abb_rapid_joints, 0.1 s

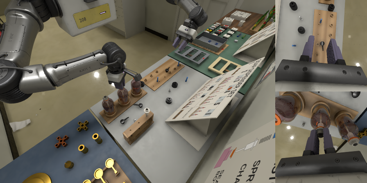R joints 75 38 -90 118 75 -87 51, 427 -123 156, 0 0 -100, 50 -87 0, 14. L joints 58 65 -67 105 117 -65 113, 470 270 206, -5 -70 -71, -100 7 0, 32. Torso joints 379. Base. Camera 789 -329 608, -47 41 -78, 69 73 -3
T_ROB_R: MoveAbsJ [74.8,37.6,-90.5,117.9,74.9,-87.2,50.7], vmax, fine, tool0;
T_ROB_R: g_MoveTo 14.1;
T_ROB_L: MoveAbsJ [58.0,65.5,-66.7,104.8,116.7,-65.2,112.9], vmax, fine, tool0;
T_ROB_L: g_MoveTo 32.4;
Set_torso [379.1];
Set_base [0.0,0.0,0.0];

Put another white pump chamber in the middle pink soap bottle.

T_ROB_R: MoveAbsJ [74.6,37.6,-90.6,117.8,74.5,-87.0,50.7], vmax, fine, tool0;
T_ROB_R: g_MoveTo 9.6;
